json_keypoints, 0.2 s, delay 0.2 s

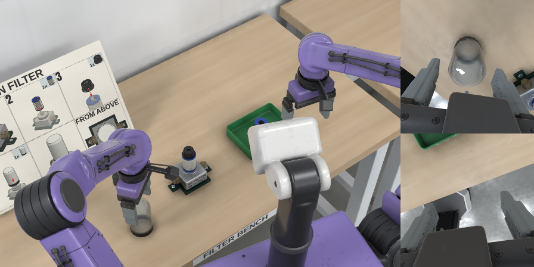R 460 -296 203, 0 0 -100, 0 -100 0, 94. L 463 138 97, 0 0 -100, 77 -64 0, 78. Base. Camera -369 321 1300, 61 -25 -75, -40 -92 -2
{"right": {"points": [459.7, -296.3, 323.2, 459.6, -239.3, 203.2, 460.0, -353.0, 203.1]}, "left": {"points": [462.6, 138.3, 217.2, 500.3, 107.1, 97.1, 424.7, 169.8, 97.3]}, "base": [0.0, 0.0, 0.000]}

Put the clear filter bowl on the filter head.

{"right": {"points": [459.5, -297.3, 322.8, 459.5, -240.3, 202.8, 459.6, -354.1, 202.7]}, "left": {"points": [462.7, 137.5, 208.0, 500.2, 108.4, 87.9, 425.1, 167.0, 88.1]}}
